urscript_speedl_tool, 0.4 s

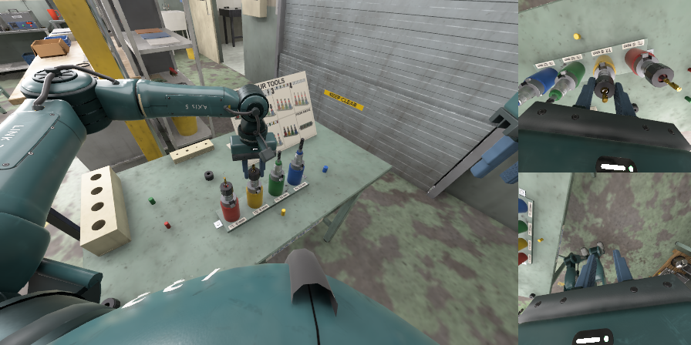R 391 215 209, 0 100 0, 95 -1 -32, 31. L -15 381 367, 0 100 -1, -99 0 -16, 34. Base. Head 12 46. Camera 1318, 0 72 70, 100 0 0

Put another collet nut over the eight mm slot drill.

speedl(in_tool([0.000, 0.000, 0.000, 0.00, 0.00, 0.00]), a=5) # right
rq_move(184) # right
speedl(in_tool([0.000, 0.000, 0.000, -0.01, -0.01, 2.07]), a=5) # left
rq_move(199) # left
set_base([0.000, 0.000, 0.000])
set_head([0.00, 0.00])
